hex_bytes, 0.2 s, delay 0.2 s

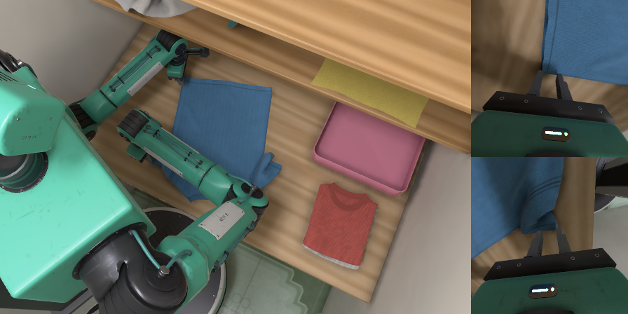R -295 1214 486, 0 100 2, -51 2 -86, 28. L -212 1228 770, 0 100 2, -15 2 -99, 28. Base. Camera 1265, -2 93 36, 100 2 0

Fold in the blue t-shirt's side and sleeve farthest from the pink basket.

80080186F7F97E9842BE47FC7FB82F7EE7FD801BED800800800
